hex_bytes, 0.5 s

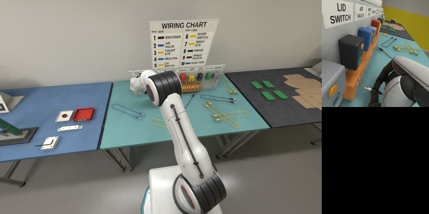R -21 707 731, 0 93 36, 100 -1 3, 0, tips 25 51 154, 26 80 156, 9 64 89, -14 61 80, -31 59 73. Base. Head -8 49. Camera 1594, 0 75 66, 100 0 0

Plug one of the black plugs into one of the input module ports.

8277F7826800800800FFF7F77B38297F284682D8008047F28008008007FA80D7F3800800800800800
